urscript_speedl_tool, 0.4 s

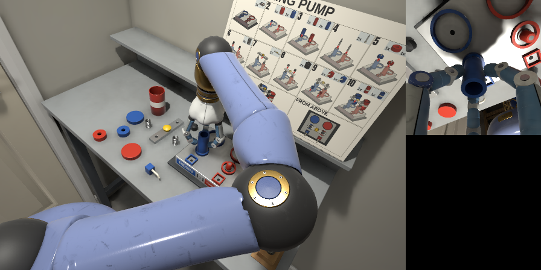R 42 486 445, 0 100 -1, -19 -1 -98, 33, tips 0 -23 147, 22 12 146, -22 13 146. Base. Camera 589, 6 73 68, 100 -8 0

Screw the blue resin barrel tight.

speedl(in_tool([0.000, 0.000, 0.000, 0.00, 0.00, 0.00]), a=5)
rq_move(235)
set_thumb([0.000, 0.026, -0.012])
set_index([-0.030, -0.018, -0.014])
set_middle([0.031, -0.019, -0.014])
set_base([0.000, 0.000, 0.000])
